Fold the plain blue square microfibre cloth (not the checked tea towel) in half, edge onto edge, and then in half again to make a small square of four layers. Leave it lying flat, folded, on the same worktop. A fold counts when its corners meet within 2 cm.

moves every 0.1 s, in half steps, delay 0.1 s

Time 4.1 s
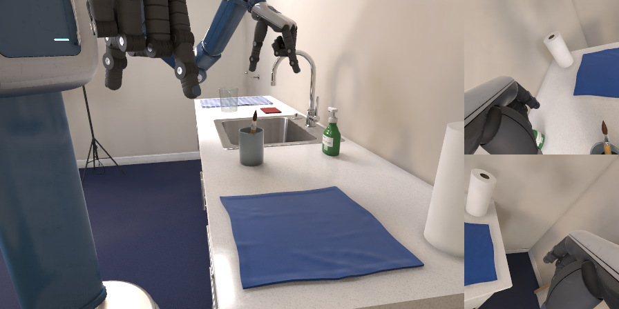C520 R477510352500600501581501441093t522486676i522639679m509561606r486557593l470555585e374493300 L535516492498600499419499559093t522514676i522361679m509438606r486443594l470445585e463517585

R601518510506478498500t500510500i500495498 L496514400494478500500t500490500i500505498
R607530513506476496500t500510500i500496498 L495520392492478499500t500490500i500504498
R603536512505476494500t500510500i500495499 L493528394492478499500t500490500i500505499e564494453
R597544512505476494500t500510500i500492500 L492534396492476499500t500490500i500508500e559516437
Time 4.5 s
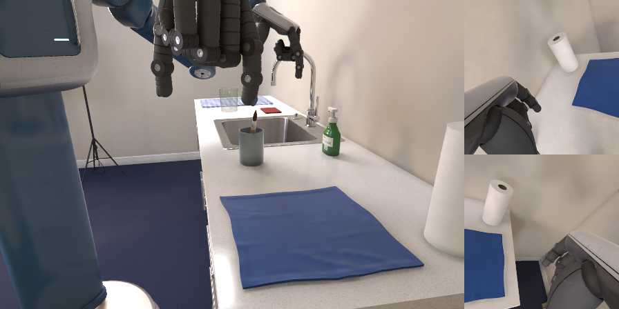C520 R498515354498600505589504455076t522499676i522631678m509561606r486557593l470555585e385494306 L535520472498600497411500546076t522501676i522369678m509438606r486443594l470445585e476512579

R593550511507478493500t500511500i500490500 L492542400490476499500t500489500i500510500e548540420
R589562511507478491500t500511500i500490500 L492550402490476499500t500489500i500510500
R587570511507478491500t500511500i500490500 L495560408490476501500t500489500i500510500
R579578510505478492500t500511500i500490500e529528536 L495568414490476501500t500489500i500510500
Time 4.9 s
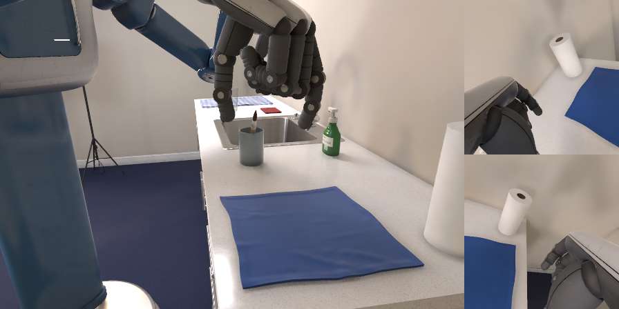C520 R517526356498600509596505471056t522513676i522619678m509561606r486557593l470555585e393498313 L534530452498600492404501529056t522487677i522381678m509438606r486443594l470445585e484521563

R573584508505478492500t500511500i500489500e529526536 L494574420492478499500t500489500i500511500
R563590509505478492500t500510500i500489500 L494582428492478499500t500490500i500511500
R557596507507478493500t500509500i500489500 L493588436492476499500t500491500i500511500
R547602506507478493500t500509500i500489500 L494596446492476501500t500491500i500511500
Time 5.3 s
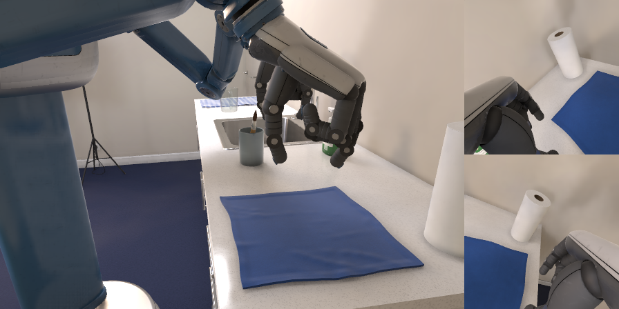C520 R533544358497599513599504488035t522526677i522605678m509561606r486557593l470555585e399503320 L534546437499599487401501514036t522474677i522395678m509438606r486443594l470445585e480535548

R541604505505478492500t499510500i499489500 L494600454494476498500t499490500i499511500
R532608501505478492500t500510500i499496500 L497604462494476498500t499490500i499504500e456552457
R524606502505478494500t500503500i500496500 L496602470494476498500t500497500i500504500e455546466
R514584501505480494500t500503500i500497500 L497582482494478498500t500497500e462538473
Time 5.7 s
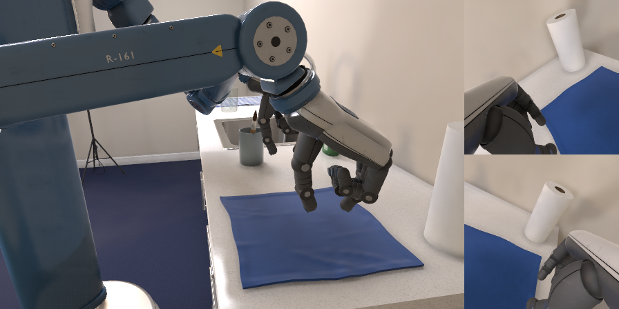C520 R541566359497598517600503505019t521538677i522595678m509561606r486557593l470555585e404509329 L534566428501599483400500497019t521462677i521405678m509438606r486443594l470445585e471546540

R506558502504484494500i500496499m500501499 L495556490494482498500i500504499m500500499r500500499e470528478
R502526500t501509498i501490498m500500496r499501497l501501497 L496524496496488498500t501491498i501510498m500500496r500499497l501499497
R498506500502498496500t500502500i499500500m500501500r499500500l501500500 Lt500498500i499500500m500500501r500499500l501500500
Rt500503499i500498499m500500501l501500500 L496498500t500497499i500502499m500500501r499500500l501500500
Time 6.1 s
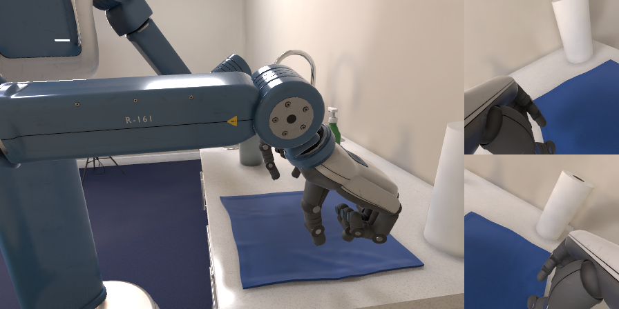C520 R543577359497598519599500514010t522543676i522588677m509562603r486557592l470556583e405512332 L534576426503598480401500486010t522457676i523412677m509438603r486443592l470444583e467549538

Rt499497501i499504501m500500502r500500502l500500501 Lt500503501i499496501m500500502r500500502l500500501
Rm500500501
Lt500502501
R494498498t500499500 L496496500
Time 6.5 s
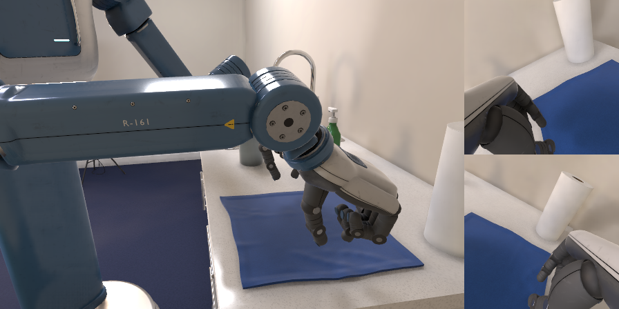C520 R543577359498598520599499514014t521541677i522592678m509562605r486557594l470556584e405512332 L533577426503598480401500486014t522459677i522409678m509438605r486443594l470444584e467549538

R494496498
hold
R496496500 L496496498
hold
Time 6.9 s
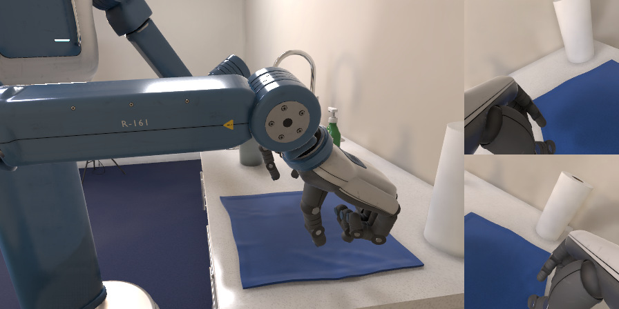C520 R543576359498598520599499514015t521541676i522592678m509562605r486557594l470556584e404512331 L533576426503598480401500486014t521459677i522408678m509438605r486443594l470444584e467549538

hold
R494518496 L496524496
R494540495500500502500 L493550493
R494552496 L491562493
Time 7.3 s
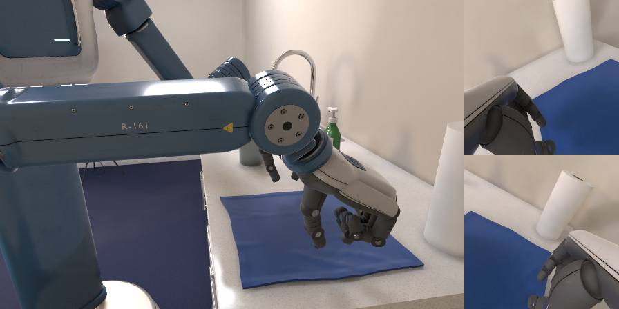C520 R542581359497598520599500514015t521541676i522592678m509562605r486557594l470556584e404514333 L533581425503598480401500486014t521459677i522408678m509438605r486443594l470444584e465551537

R498540500 L496552496500500500500
R498532502 L496542500
R496526500 L496530500e496502498
R494514500 L496514500
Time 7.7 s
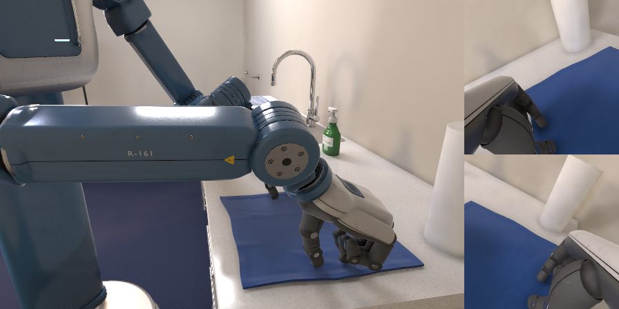C520 R542588359497598520599501514015t521541676i522592678m509562605r486557594l470556584e405516336 L533589425503598480401500486014t522459677i522409678m509438605r486443594l470444584e462552538

R496504498
L498514500i499499500
Lt499501500
Rt500501501i500498500 Lt499499500i499501500
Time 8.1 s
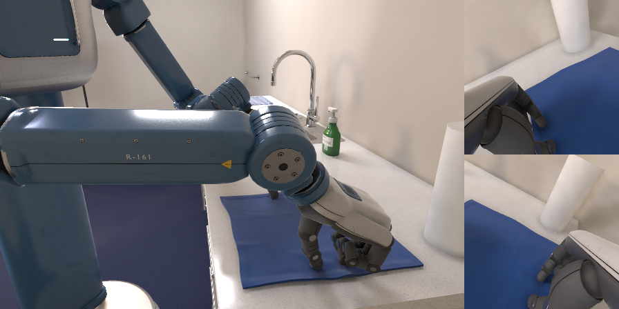C520 R542588359497598520599500514014t521541676i522592678m509562605r486557594l470556584e405516336 L533589425503598480401500487014t522459676i521408678m509438605r486443594l470444584e463551538

Rt500503499i500497499 L498508500t500497499i500502499r500500499
Rt501509498i501491498m500500497r500501497l501500497 L496502500t500491498i501507498m500500497r500500497l500500498
Rt501515496i502485496m500499495r500500496 Lt501485497i502513497m500501495r500500496l501500496
R496500500t501515496i502485496r500500496l501501496 Lt501485496i502514496r500500496l501499496
Rm500500495r500500496l501501496 Lt501489497m500500495r500500496l501499496
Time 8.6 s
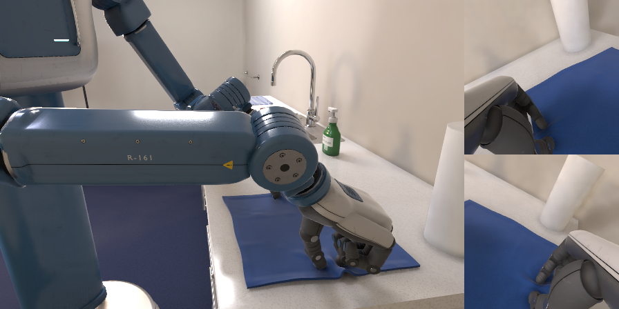C520 R543589358497598520599500514000t523552674i523580675m509561601r486557590l470556582e405516336 L533590424502598480401500486000t523448674i523418675m509439601r486443590l470444581e463552538

Rt500506498i501494498m500500495r500500496 Lt500493498i501506498m500500495r500500496l501499497
Rt500506499r500501496l500501497 L498496500r499499496l500499497
Rm500500496r500501496l500501497 Li501506499m500500496r499499496l500499497
Rt500507498i501493498m500500496r500501496l500501497 Lt500493498m500500496r500499496l500499497
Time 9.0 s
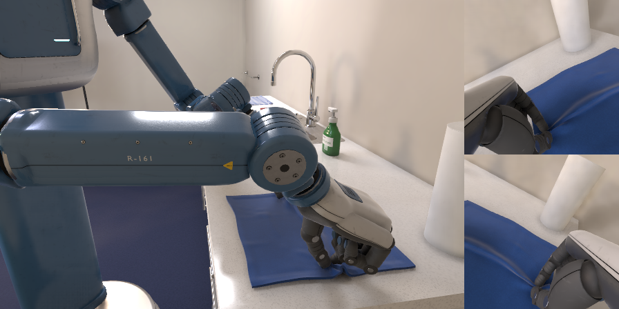C520 R542589359497598520599500514000t523555674i524577675m509561596r486558585l470558577e405516336 L533590425503598480401500486000t523444673i524422674m509439596r486442585l470442577e463552538

Rt500508498m500500496r500501496l500501497 Li501507498m500500496r500499496l500499497
Ri501492498m500501496l500501497 Lt500492498i501507498m500499496r500499497l500499497
Rr499502498 Lt500492498i501508498r499498498
Rt500509497i501491497m500502498r499502498 Lm500498498r499498498
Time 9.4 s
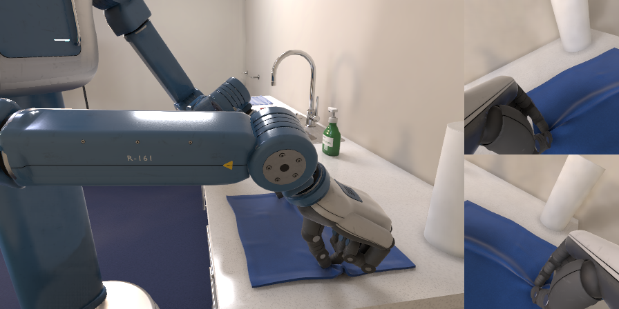C520 R542589359497598520599500514000t523556674i524576675m509562591r486559581l469559573e405516336 L533590425503598480401500486000t523443674i524423675m509438591r486441581l469441573e463552538

Rt500510497m500502498 Lt500491497i501509497
Rm500501499r500502499 Lt500490497m500499499r500498499
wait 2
R498488500i501490497 L496488500i501510497
R498476500 L498476500i502510497
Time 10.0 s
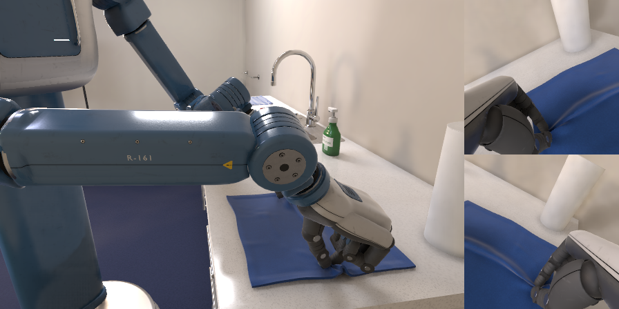C520 R542588359497598520599500514000t522556674i524576676m509564589r486561580l469559573e405516336 L532589425503598480401500486000t522442674i524424676m510436589r486439580l469441573e463552538

R500460500500500498500i502490497e505482490 L500460500502500498500t501491497
R502452500500500496500t501508497 L502452500502500496500t500492497i501508497
R508444501501500492500 L506446502502500494500t501492498
R510446503501500490500t499493503i498507503m499498516r500496514l501496512 L512448501501500492500t499508503i498493503m499502517r500504514l501504512
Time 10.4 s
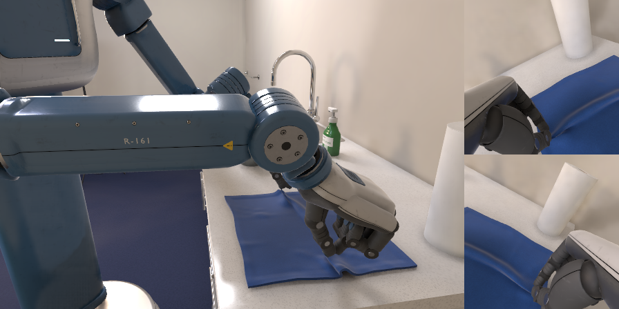C520 R544580359500598520599497514000t522558674i524574676m509564589r486561580l469559573e404514332 L534581425505598481401502486000t522441674i524425676m510436589r486439580l469441573e465551537

R508464503502500494500t499497503i499504503 L510464501t499504503i499496503
R502486502i499501502 Lt500501502i500499502e512492497
R498498500t500503500i500495500 Lt500497500i500505500
Rt500505500i500495500m500500501 L498498500500500498500t500497500
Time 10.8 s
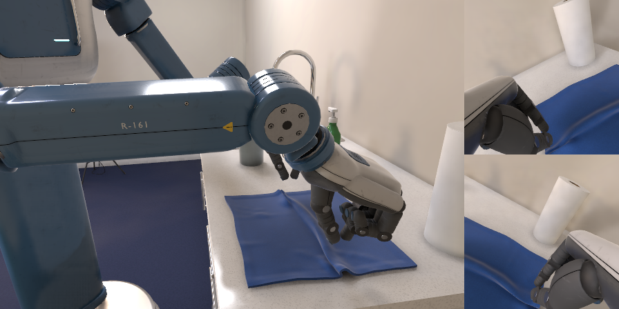C520 R545576359502598520599495514000t521555677i523577679m508562605r486557593l470555584e404513332 L536576425507598481401505486000t521444677i523423679m509438606r486443593l470445584e467549537

Rt501505499i501494498m501500500 Lt500493498i501508498m500500498r500500499l501499499
Rt501512496i502488495m500500496r500500496l501501497 Lt501486496i502513495m500501495r500500496l501499496
Rt502519493i504481492l501501496 Lt502482494i503517493r500500496
Ri503482494m500500495r500500496 Lt502483494m500500495r500500496l501499496
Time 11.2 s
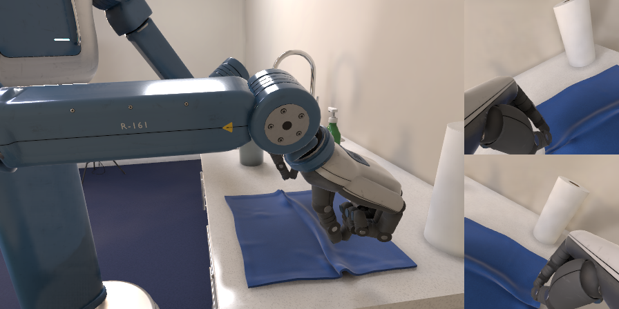C520 R545576359502598520599495514000t522559676i524574678m509562602r486557590l470556582e404513332 L536576425508598481401506486000t521441676i523426678m509439601r486443590l470444581e467549537

R492504501500500502500t501514495i502485495m500500498 L492504499500500504500t502487495i503513495m500500498l501500499
R484512499499500508500t501502498i500498498m500500502r500500501l501500501 L480514496499500510500t501499498i501501498m500500502r500500501l501500501
R480520500499498510500t500488500i498511499m500500505r500500503l500500503 L477520494499500510500t500513500i498488500m500500503r500500503l500501503
R486520499t500484501i498518501m500499505 L486522497t500517501i497484500m500499505l500501503
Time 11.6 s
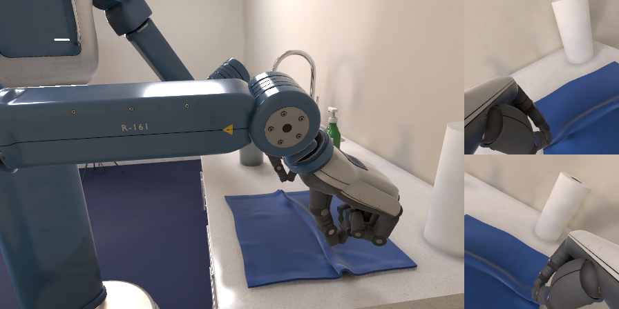C520 R543578359498598520599499514000t522556675i524576677m509562603r486557591l470556582e405513332 L533579424503598480401501486000t522444675i524423677m509439602r486443590l470444581e466550536

R494524500i498515501m500500503r500500503l500500503 L494524498r500500503l500500503
R498524500 L496526500r500500503l500500502
R498526500t500498500 L498526498m500500501
R496526500 L498526500
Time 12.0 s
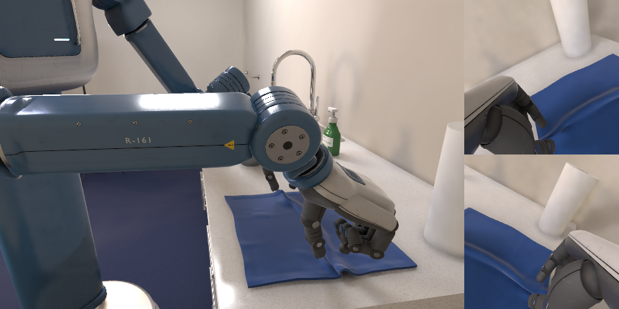C520 R543584359497598520599500515012t521542677i522590678m509562606r486557593l470556585e405514334 L532585424503598481401500486013t522458677i522410678m509438605r486443594l470444584e464551537

R494528498 L498526500
R496524500 L496522500
R496514500 L496514500
R496504500 L498506500
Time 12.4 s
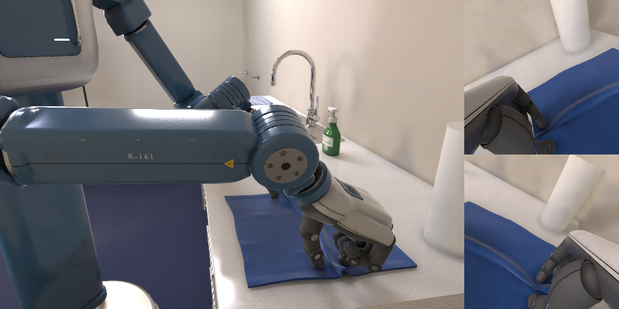C520 R543588359497598520599500515013t521542677i522590678m509562606r486557594l470556585e405516336 L532589424503598480401500486013t522458677i522410678m509438606r486443594l470444584e462552537

hold
R498504500 Lt499501500
Ri499502500 Li499499501
Rt500502500i500499500 Lt499498500i500501500
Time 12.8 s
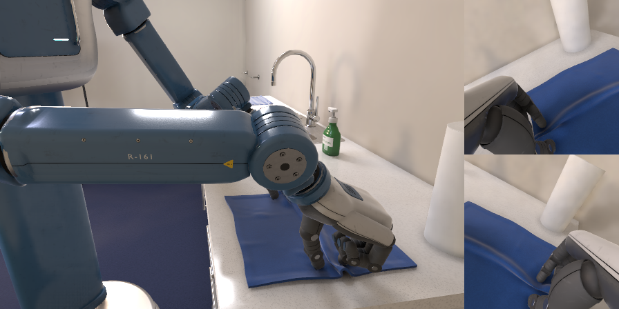C520 R543588359497598520599500515013t521542677i522590678m509562606r486557594l470556585e406516336 L532589424503598480401500486013t522458676i522410678m509438606r486443594l470444584e462552537

Rt500507499i500495499m500500498r500500498l500500498 Lt500494499i501504499m500500499r500500499l500500499
Rt501511497i501490497m500499495r500500496l500500496 Lt501487497i502511497m500501495r500500496l500500496
R496504500t501512497i502489497r500500496l501500496 Lt501484496i502514496l501499496
Rt501513497i502488497m500500495r500500496l501501496 Lt500487496i501512496m500500495r500500496l501499496
Rt500511497i501491497m500500495r500500496l501501496 Lt500491498m500500495r500500496l501499496
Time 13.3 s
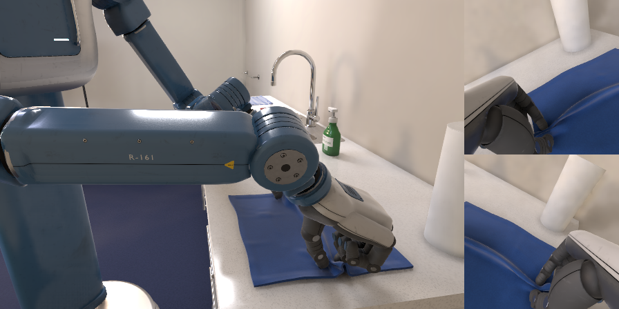C520 R543589359497598520599500515000t523551675i523581676m509561601r486557589l470556581e406516336 L533590424503598480401500486000t523446674i524420675m509439601r486443590l470444581e462552537

Rt500511497i501490497r500501496 L496500500i501507498r500500496
Rt500509497i501491497m500500496r500501496l500501497 Lt500491498i501508498m500500496r500499496l500499497
Rm500500496r500501496l500501497 Lt500491497m500500496r500499496l500499497
Rt501510497i502490497m500500496r499501496l500501497 Lt500490497i501510497m500500496r499499496l500499497
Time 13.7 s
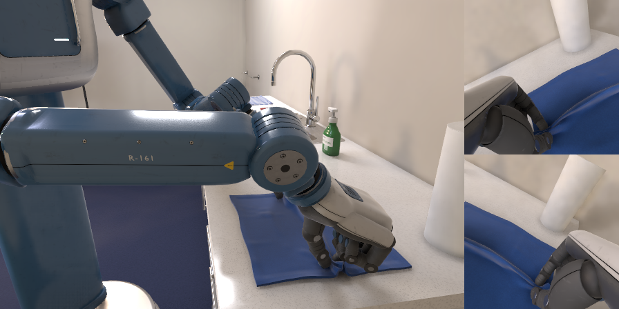C520 R543589359497598520599500515000t522554674i523579676m509562596r486558584l470558576e406516336 L532590424503598480401500486000t523445674i523420676m509438596r486442585l470443576e462552537

Rm500500496r499501497l500501497 Lm500500496r499499496l500499497
Rm500501496r499501497 Lm500499496
Rt500511497i501489497r500502498l500501498 Li502510497r500498498l500499498
Rm500502498 Lm500498498l500499499
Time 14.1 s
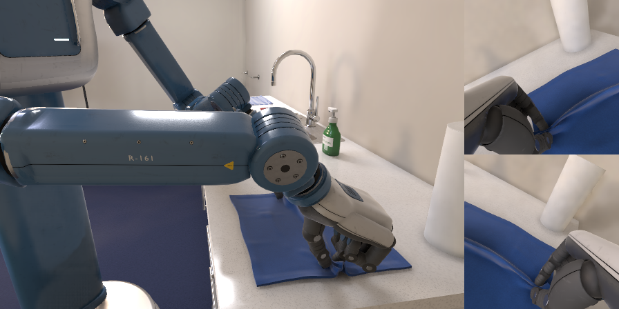C520 R543589359497598520599500515000t523554674i524579676m509563590r486559580l469559573e406516336 L532590424503598480401500486000t523445675i523420676m509437591r486441581l469441573e462552537

Rr500502499 Lt501489497i502511497r500498499
Rt501513496i502488496
Lt500488496
R496496500 L496496498t500487496i501512496e510496495
R494484500 L496484500
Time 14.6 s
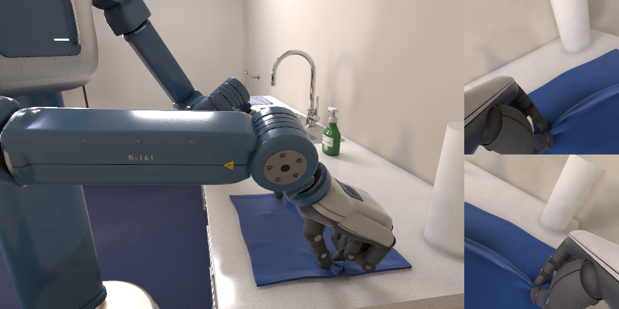C520 R543589359497598520599500515000t522554675i523578677m509564589r486561579l469559572e406516336 L532589424503598480401500486000t523445675i523420676m509436589r486439580l469440572e462552537

R498468500 L500468500i502512496
R502448500500500496500i502487496 L502450500500500498500
R508436501501500492500 L508436501502500494500i502513496
R512432503501500490500t501514496i502487495e505480488 L516430503503500488500
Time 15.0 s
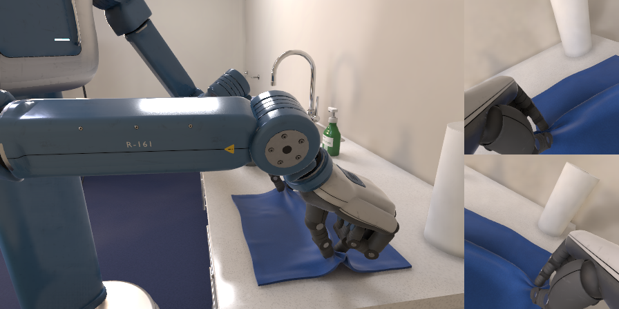C520 R544580359500598520599497514000t522554675i523578677m509564589r486561579l469559572e404514333 L534581424505598480401502486000t522445675i523420677m509436589r486439580l469440572e465551537

R520436504503500488500 L522436504503500486500t501486496
R524446504503500486500 L524450504503500486500i502513495e528486496
R518466505503500488500t501514495 L518468505501500488500e520488498
Ri503486495 L508482501t501486495i503514495
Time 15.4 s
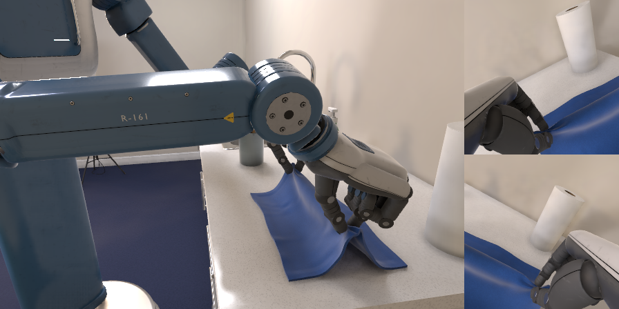C520 R549570360508597521598488514000t522555675i523579677m509564589r486561579l469559572e405512332 L539571425514597482402512486000t522445676i523420677m509436589r486439580l469440572e469548537

L498494500500500498500
Ri502486495
Lt500486495
hold
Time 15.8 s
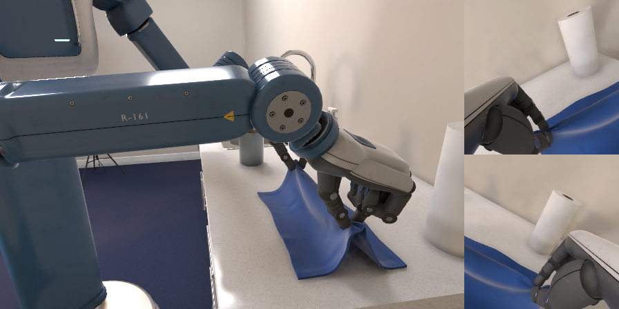C520 R550570360509597521598487514000t522555675i523579677m509564589r486561579l469559572e404512332 L539570425515597482402513486000t523445676i524420677m509436589r486439580l469440572e470548537

hold
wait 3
R508480501501500492500 L508482501501500492500
R522462504503500484500 L522466504503500486500
R539444507504500476500 L539446507504500478500
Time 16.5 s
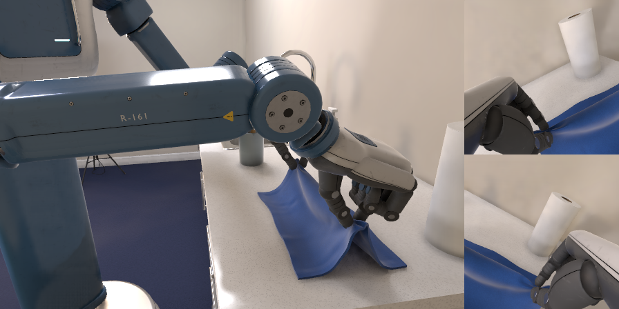C520 R552566360514596522597482514000t522555675i523579677m509564589r486561579l469559572e404513332 L542567426520597483402517486000t523444676i524420677m509436589r486439580l469440572e471547537

R549438508504500472500 L549438508504500472500
R551436508504500470500 L551434508503500468500e530476504
R545440508504500472500 L547442506504500470500
R535452505504502476500 L535454505504500478500
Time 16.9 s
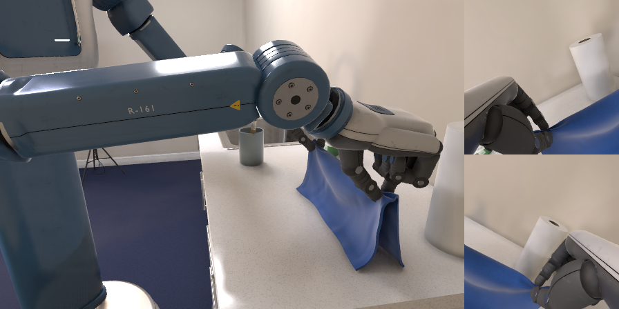C520 R564554362532591525592464514000t522556675i523579677m509564589r486561579l469559572e407513334 L554555427538591486408537487000t523444675i524420677m509436589r486439580l469440572e476543538

R522466502503502482500 L522466502503500484500
R506482502501500492500 L506480502501500492500
R490496501 L492496499500500498500
R466516497 L468516497
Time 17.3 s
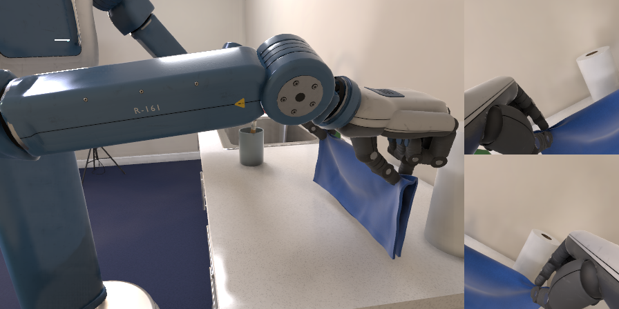C520 R567550362538589526590457513000t522556675i523579677m509564589r486561579l469559572e407513335 L557551428544589487410542488000t523444675i524419678m509436589r486439580l469440572e477542538

R443532493502502498500 L443532493500500498500
R417538487e429542468 L417538487500500496500e464526497
R401534486502500498500e417540461 L402532482e461528491
R394530482 L396530482e459530487
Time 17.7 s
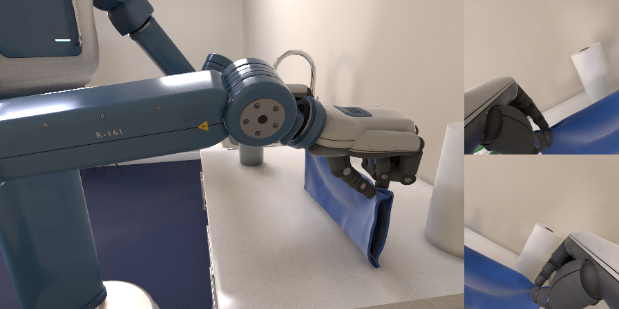C520 R553557360540588525589456512000t522556675i523579677m509564589r486561579l469559572e392522329 L543558426545588486411544487000t523444675i524419678m509436589r486439580l469440572e470547539

R394532484 L394532484e457532483
R399536486 L398538484e455532484
R401544486 L400544484e453532484
R405554488 L405554486e449530484
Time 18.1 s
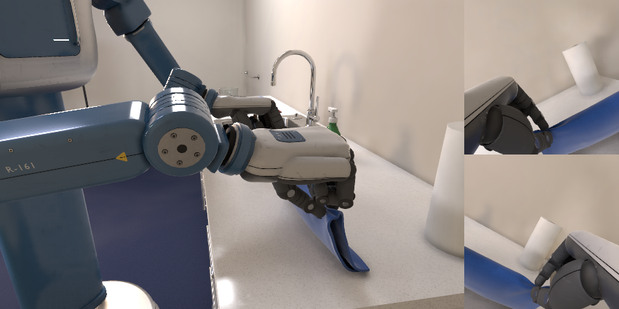C520 R532564357541588525589456512000t522556675i523579677m509564589r486561579l469559572e372529322 L522565423546588486411544487000t523444675i524419678m509436589r486439580l469440572e460553538

R409562487 L411562485e447528488
R417568489 L419566486e449524490
R427566490 L429564490e455520492
R441558493 L441556493e463516493
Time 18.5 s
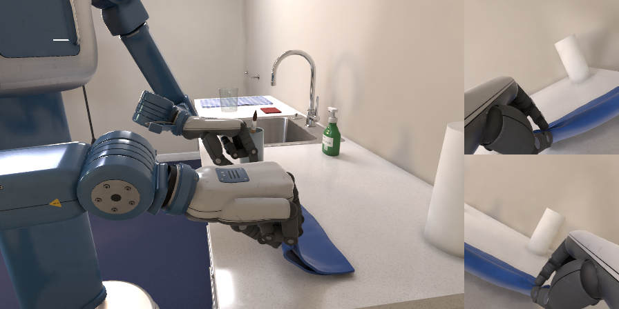C520 R515577355540588525589456512000t522556675i523579677m509564589r486561579l469559572e356533320 L505578420546588486411544487000t523444675i524419678m509436589r486439580l469440572e449558537

R455544496 L455544494e473512492
R470528496 L470528496500500502500e483508493
R480516498 L482516499e492504495
R490506499 L490506501
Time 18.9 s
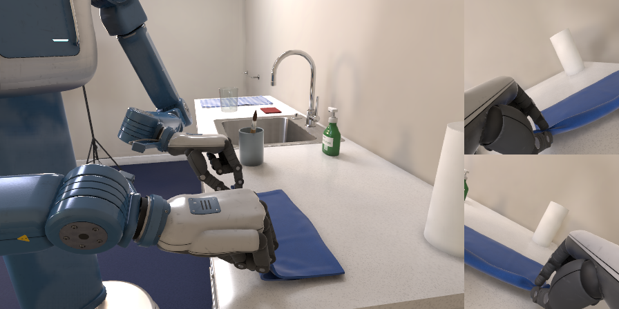C520 R509584354540588526589456512000t522556675i523579677m509564589r486561579l469559572e349535320 L498585419545588486411544487000t523444675i524419678m509436589r486439580l469440572e445560537

R496500500
hold
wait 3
R498496502 L500498502
R498496504
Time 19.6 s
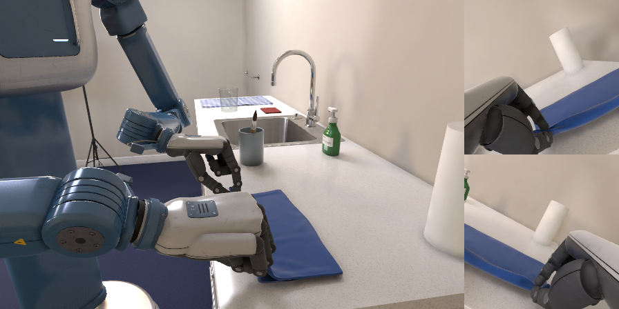C520 R508585354540588526589456512000t522556675i523579677m509564589r486561579l469559572e349535320 L498585419545588486411543488000t523444675i524419678m509436589r486439580l469440572e445560537

hold
L498498502
hold
hold
hold
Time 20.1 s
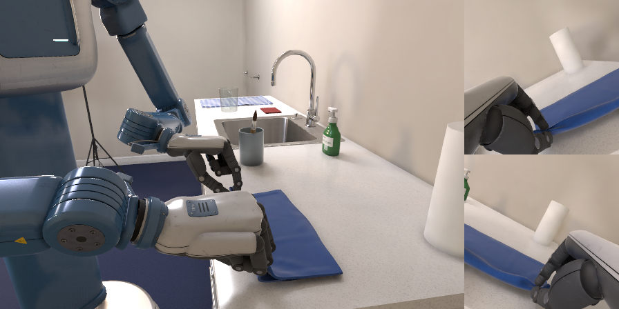C520 R508584354540588526589456512000t522556675i523579677m509564589r486561579l469559572e349535320 L498585419545588486411543488000t523444675i524419678m509436589r486439580l469440572e445560537

R502484500498500506500 L500484502498500504500
R506470502497500510500t501513496 L504472504499500510500
R506466502497500510500t500509497i502490496m500500503r500499502l501499502 L504470504499500512500t500491497i501511496m500500503r500501502l501501502
R500480504499500510500t499500500i500498499m500499506r500497509l501497507 L502480502499500510500t499500500i499503499m500501505r500501505l501503506
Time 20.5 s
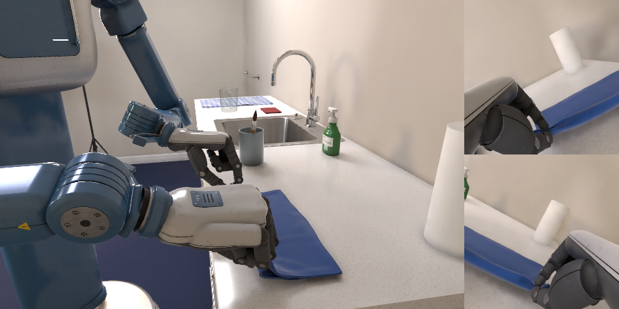C520 R509581354535590525591461513000t522556675i523579677m509564590r486561580l469559572e352533319 L499582420540591486409538487000t523444675i524419678m509436590r486440580l469441572e445560536

R498486502498500506500t499491501i499507500m500496511r500497508l502496509 L498488500498500506500t498510501i498494500m499502513r500501509l502505509
R496488502498500504500t499493502i499504501m499498512r500498510l501498509 L496490500t499507501i499497501m499501508r500502506l501502509
R492490501t500491501i499508501r500499507 L492488501500500502500t499509501i499493501m500500504r500501503l500501506
R490484501500500504500t500493500i499507500m500500503r500500503l500500503 L488482501500500502500t500507500i499494500m500500503r500500503l500500503
